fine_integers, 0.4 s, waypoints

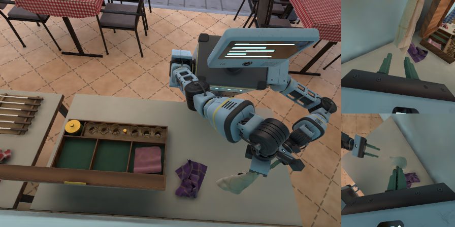R 607 25 420, 13 30 -94, 93 -38 1, 2. L 534 178 197, 58 -72 -38, -78 -62 0, 34. Base. Camera 772 -302 1022, -50 3 -86, -6 100 6
60694,2525,42030,-24282,-16394,-4211,189,53386,17843,19653,20436,-9824,13742,3400,0,0,0

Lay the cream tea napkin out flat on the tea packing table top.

60691,2526,42042,-24277,-16399,-4214,17,57335,12687,19887,20438,-9823,13741,3400,-11,12,0
